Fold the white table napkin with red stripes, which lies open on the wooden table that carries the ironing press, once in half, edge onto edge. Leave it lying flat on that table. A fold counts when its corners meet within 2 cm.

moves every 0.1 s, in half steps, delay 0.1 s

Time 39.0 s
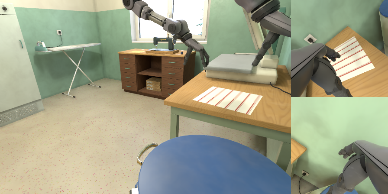C522 R594526368500600500583500445096t515488623i526605624m505606625r484606622l460602603e497448387 L567548484500600500417500555096t515512623i526395624m505394625r484394622l460398603e483461526

hold
B497501496
B489502485
B477505470
B466508455
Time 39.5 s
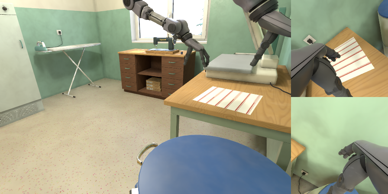C522 R591525366500600500582500443096t515488623i526605624m505606625r484606622l460602603e495448388 L567548483500600500418500557096t515512623i526395624m505394625r484394622l460398603e483461526

B456511443
B450513434
B445515427
B443516423
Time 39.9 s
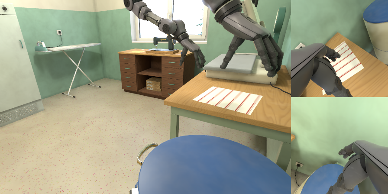C522 R562526360500600500571500430096t515488623i526605624m505606625r484606622l460602603e474448396 L558548479500600500429500570096t515512623i526395624m505394625r484394622l460398603e483461535

B443516424
B446514428
B450513434
B458511444
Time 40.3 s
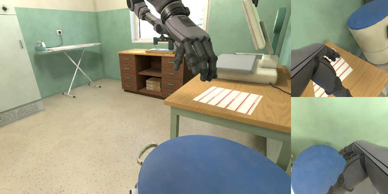C522 R523526359500600500553500415096t515488623i526605624m505606625r484606622l460602603e442448418 L546548477500600500447500585096t515512623i526395624m505394625r484394622l460398603e487461549

B466509454
B478505470
B490502486
hold
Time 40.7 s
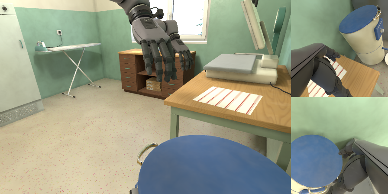C522 R507526362500600500545500410096t515488623i526605624m505606625r484606622l460602603e433448427 L542548476500600500455500590096t515512623i526395624m505394625r484394622l460398603e489461554

hold
hold
hold
hold
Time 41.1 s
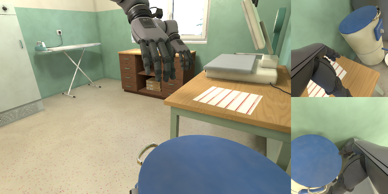C522 R507526361500600500545500410096t515488623i526605624m505606625r484606622l460602603e433448427 L542548476500600500455500590096t515512623i526395624m505394625r484394622l460398603e490461554

R493492483497502499500 L520492507501494502500t500499500i500501500m500501500r500501500l500501500
R486484464494504501500 L541484515503488505500t500496501i500504501m500504500r500505500l501503502
R476472440489504502500 L571472523505482509500t500493501i499507501m500508500r501508500l501505503
R471462427487506501500 L587462526508476509500t500491501i499509501m500510500r501510500l502507504
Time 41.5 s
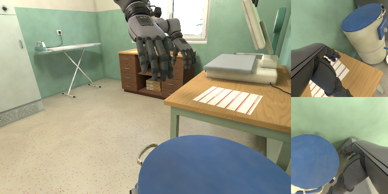C522 R505524357499600497543498410096t515488623i526605624m505606625r484606622l460602603e432448426 L547546478498600501451498587096t515510624i526397625m505396625r484397622l461400604e493460555

R464458419486508499500 L596454525508472509500t500489500i499510500m500511500r501510500l501507503
R463456420486508499500 L596448522508472507500t500489500i499510500m500511500r501510500l502507503
R462454423486506499500 L593446520507472505500t500489500i499510500m500511500r501510500l502507502
R462450423484506500500 L592442518506470503500t500489500i499510500m500511500r501511500l502509502
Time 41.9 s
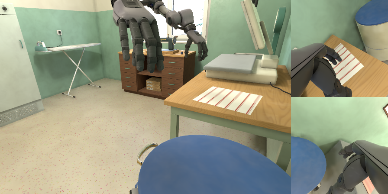C522 R498515340499599487539489408096t515488623i526605624m505606625r484606622l460602603e429446421 L566536483491599506436490576071t515496624i524410626m505410625r485410622l463409608e510454559

R460450424485506502500 L590438515505468501500t500494500i499509500m500505500r500505500
R463450429487508501500 L587434510504470500500t500496500i500504500m500505500r500505500l501505500
R469458444488506500500 L568446505504476500500t500497500m500501500r500503500l501504500
R476468459491504501500 L549460504503482498500t500485498i500506499m500505499
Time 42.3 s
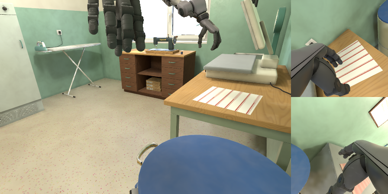C522 R489504324498597477534479408096t515488623i526605624m505606625r484606622l460602603e424444415 L585523486488599507420486559054t515488624i524420626m505419625r486419622l465419610e530442561

R485482479496502500500 L524478502502490499500t500499500i500501500m500502500l500501500
Lt500494500i500504500m500503500l500501500
Lt500506501i500498500m500499500
R500502500 Lm500499500
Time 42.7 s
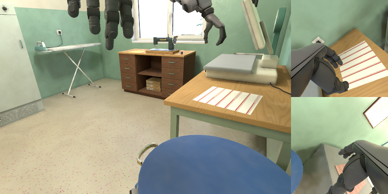C522 R487502321498597475533477409096t515488623i526605624m505606625r484606622l460602603e423444414 L589520486488599507417486555044t515481624i523423626m505422625r486420622l465420610e533439561

hold
hold
hold
R500504500 L500506500
R500514500e501514502 L500514500e500514500
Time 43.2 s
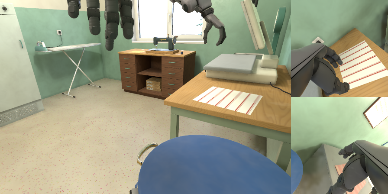C522 R487502321498597475533477409096t515488623i526605624m505606625r484606622l460602603e423444413 L589520486488599507418486555050t515485625i523421625m505421625r486420622l465420610e533440561

R500524500e499528503 L500524500e501524502
R499534503e499540503 L499532503e504532502
R500540500e500540500 L501540502e500540500
R500550500e502542499 L500550500e495552496
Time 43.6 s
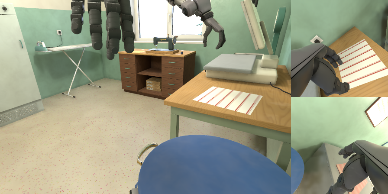C522 R487507321498597475533477409096t515488623i526605624m505606625r484606622l460602603e423448413 L589525486488599507418486555050t515485625i523421625m505421625r486420622l465420610e533444561

R500556500e502542496 L500556500e492558493
R500550500e502542499 L500550500e495552496
R500544500e500544500 L500544500e499546498
R502542499e500544500 L500540500e500542500
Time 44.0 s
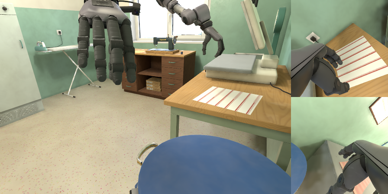C522 R487518321498597475533477409096t515488623i526605624m505606625r484606622l460602603e424457413 L589536486488599507418486555050t515485625i523421625m505421625r486420622l465420610e532454560

R500544500e500544500 L500544500e500544500
R500546500e500546500 L500546500e499546498
R500546500e500546500 L500546500e499548498
R500546500e501546502 L500544500e500544500
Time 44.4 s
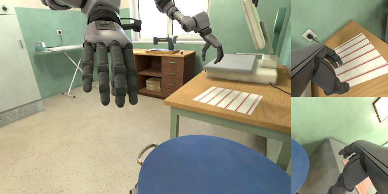C522 R487528321498597475533477409096t515488623i526605624m505606625r484606622l460602603e424468413 L589546486488599507418486555050t515485625i523421625m505421625r486420622l465420610e532466560

R500544500e500546500 L500544500e500546500
R500542500e499546503 L500542500e501544502
R500546500e500546500 L500544500e500546500
R500546500e500544500 L500544500e500546500
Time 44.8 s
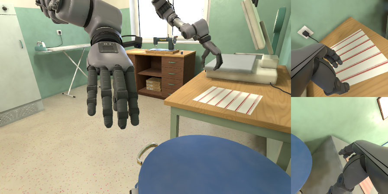C522 R487537321498597475533477409096t515488623i526605624m505606625r484606622l460602603e424477413 L589555486488599507418486555050t515485625i523421625m505421625r486420622l465420610e532475560

R500548500e500546500 L500548500e497548499
R500544500e500546500 L500546500e499546498
R500544500e500546500 L500544500e500546500
R500544500e501546502 L500544500e500544500
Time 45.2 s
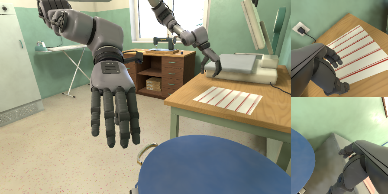C522 R487545321498597475533477409096t515488623i526605624m505606625r484606622l460602603e424484413 L589564486488599507418486555050t515485625i523421625m505421625r486420622l465420610e532482560

R500542500e500544500 L500542500e500544500
R500544500e500544500 L500542500e500544500
R500544500e500546500 L500544500e500544500
R500544500e500546500 L500544500e500544500
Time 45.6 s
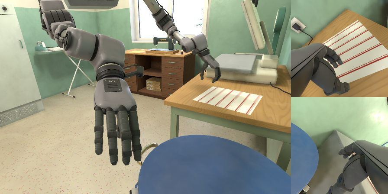C522 R487556321498597475533477409096t515488623i526605624m505606625r484606622l460602603e424496413 L589574486488599507418486555050t515485625i523421625m505421625r486420622l465420610e532493560

R500542500e499546503 L500542500e501542502
R500536500e499548503 L500536500e505536504
R500526500e499544505 L500528500e508528507
R500518500e499530503 L501518502e505518504
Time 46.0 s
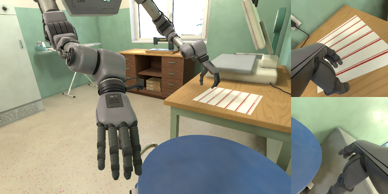C522 R487563321498597475533477408096t515488623i526605624m505606625r484606622l460602603e423505413 L589581486488599507418486555050t515485625i523421625m505421625r486420622l465420610e533501561

hold
R502502499 L500502500
hold
hold
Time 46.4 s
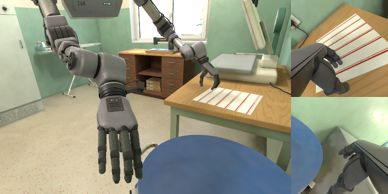C522 R487564321498597475533477409096t515488623i526605624m505606625r484606622l460602603e423506413 L589582486488599507418486555050t515485625i523421625m505421625r486420622l465420610e533501561

hold
L500504500
L499508498
L499510498
L500512500502500499500
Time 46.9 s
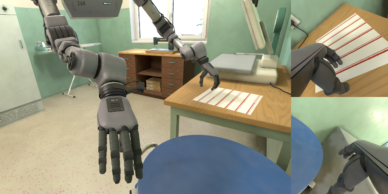C522 R488564321498597475533477409096t515488623i526605624m505606625r484606622l460602603e423506413 L588583486488599507418486555050t515485625i523421625m505421625r486420622l465420610e532503561

L501512502
L500512500
L500512500
L502512499
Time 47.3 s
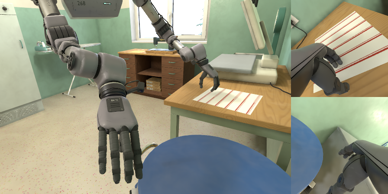C522 R487564321498597475533477409096t515488623i526605624m505606625r484606622l460602603e423506413 L588585486489599508418486555050t515485625i523421625m505421625r486420622l465420610e531505559

L500512500
L500512500
L500512500
L500512500
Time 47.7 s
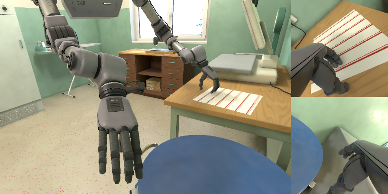C522 R487564321498597475533477409096t515488623i526605624m505606625r484606622l460602603e423506413 L588587486489599508418486555050t515485625i523421625m505421625r486420622l465420610e529507558

L498500501
Li500497501
Li500497501
Li500499500
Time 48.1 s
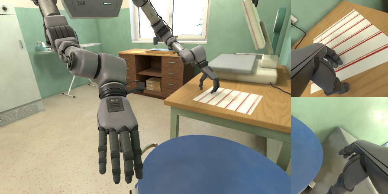C522 R487564321498597475533477409096t515488623i526605624m505606625r484606622l460602603e423506413 L588588486489599508418486555050t515486625i523421625m505421625r486420622l465420610e529507558

hold
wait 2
L497500502
L493502504
L491502505i500499500
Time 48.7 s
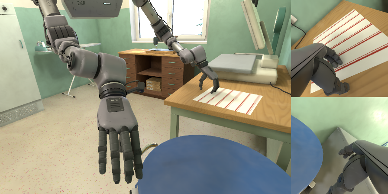C522 R488564321498597475533477409096t515488623i526605624m505606625r484606622l460602603e423506413 L588588486489599508418486555050t515486625i523420625m505421625r486420622l465420610e529507559

L490502506
L488502507
L488502507
L490500506i500501501
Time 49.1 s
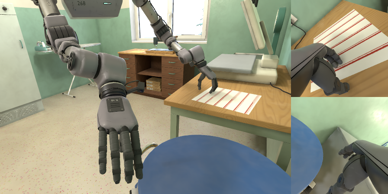C522 R488564321498597475533477409096t515488623i526605624m505606625r484606622l460602603e423506413 L586588487489599508418486555051t515486625i524419625m505421625r486420622l465420610e528506560

L490500506
L488502507i500502500
L488502507
L488502507
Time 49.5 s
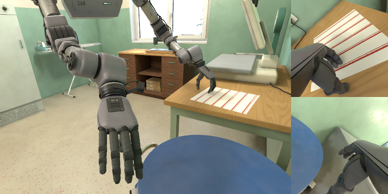C522 R488564321498597475533477409096t515488623i526605624m505606625r484606622l460602603e423506413 L584587489489599508418486555050t515486625i523421626m505421625r486420622l465420610e527505562

L490500506i500501500
L490500506
L490502506
L490502506
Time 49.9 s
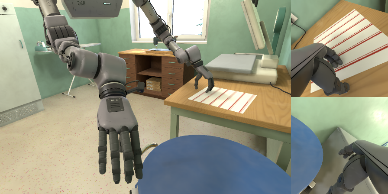C522 R487564321498597475533477409096t515488623i526605624m505606625r484606622l460602603e423506413 L582587490489599508418486555050t515486625i523421626m505421625r486420622l465420610e527504563

L490502506
L490502506
L490502506i500499500
L488502507
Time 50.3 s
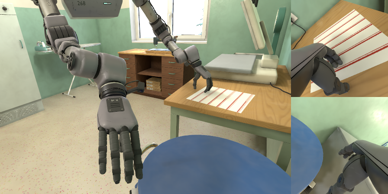C522 R488564321498597475533477409096t515488623i526605624m505606625r484606622l460602603e423506413 L580588491489599508418486555050t515486625i523421625m505421625r486420622l465420610e526504565

L488502507
L488500507
L490500506i500501500
L490502506
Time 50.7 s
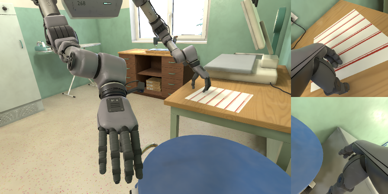C522 R487564321498597475533477409096t515488623i526605624m505606625r484606622l460602603e423506413 L578587492489599508418486555051t515486625i523420625m505421625r486420622l465420610e525503567

L489502504i500501500
L490500506
L490500506i500501500
L490502506
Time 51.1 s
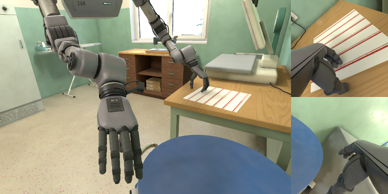C522 R487564321498597475533477409096t515488623i526605624m505606625r484606622l460602603e423506413 L576587493489599508417486555050t515486625i523420625m505421625r486420622l465420610e524502568

L489502504i500501500
L490502506
L488502507
L488500507
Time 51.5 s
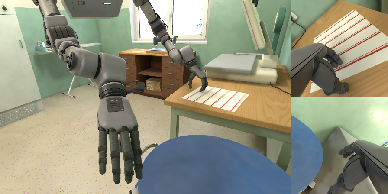C522 R488564321498597475533477409096t515488623i526605624m505606625r484606622l460602603e423506413 L574587495489599508418486555050t515486625i523421625m505421625r486420622l465420610e523501570

L490500506
L490502506
L490502506
L490500506
